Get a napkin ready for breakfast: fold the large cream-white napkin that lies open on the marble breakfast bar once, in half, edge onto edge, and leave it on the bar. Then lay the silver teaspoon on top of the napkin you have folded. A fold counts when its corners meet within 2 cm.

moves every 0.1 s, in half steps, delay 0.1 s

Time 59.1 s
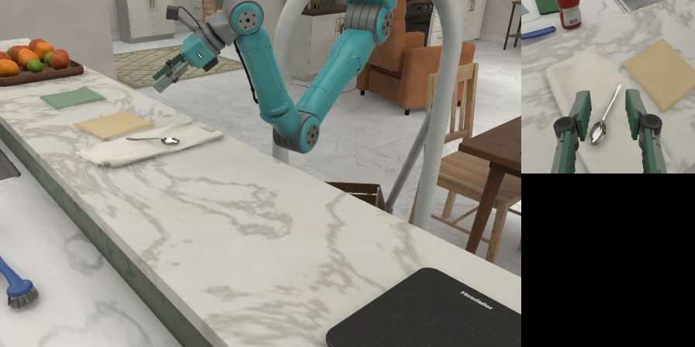C526 R447569512421561495483486598036

R506480502492496501500
R503492502497500500503
R502498501500500500500
hold
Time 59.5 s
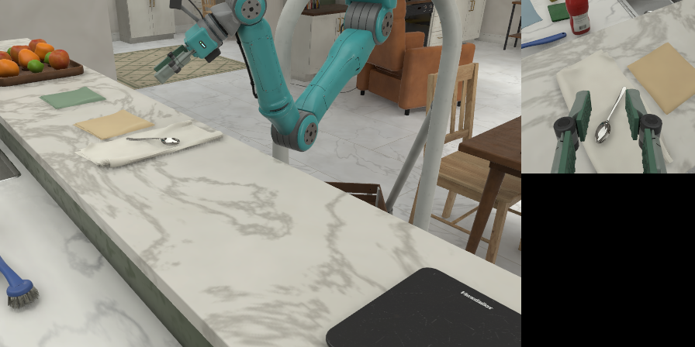C526 R448566512421561490480491598036

hold
hold
hold
hold
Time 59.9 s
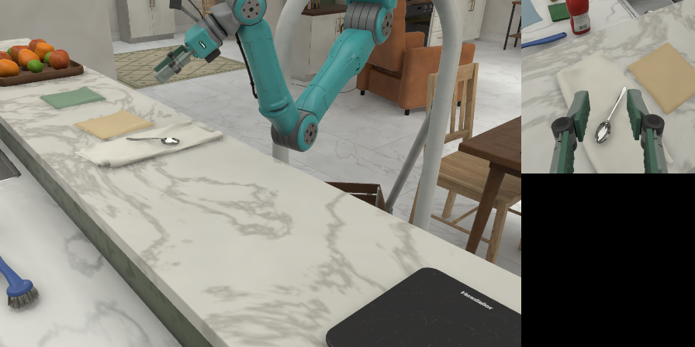C526 R448566512421561490480491598039

hold
hold
hold
hold
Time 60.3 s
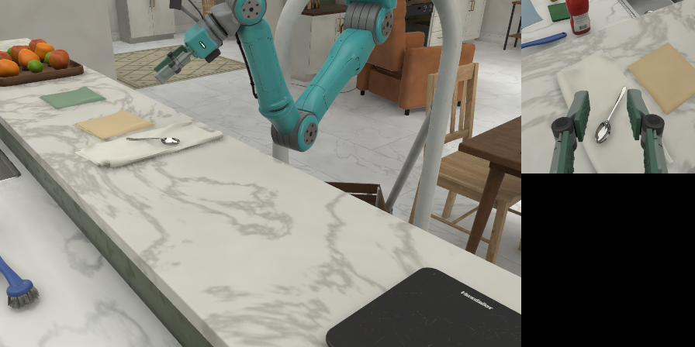C526 R448566512421561490480491598039

hold
hold
hold
hold
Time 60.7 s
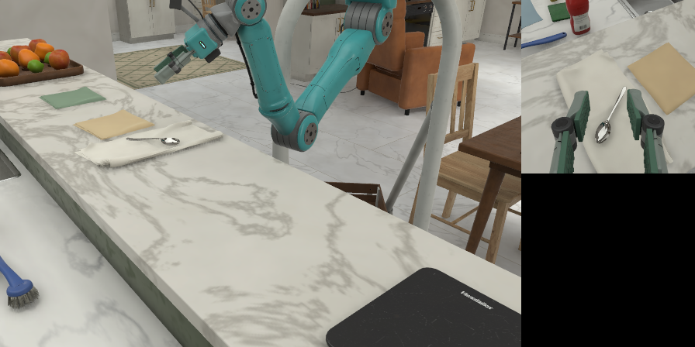C526 R448566512421561490480491598039

done
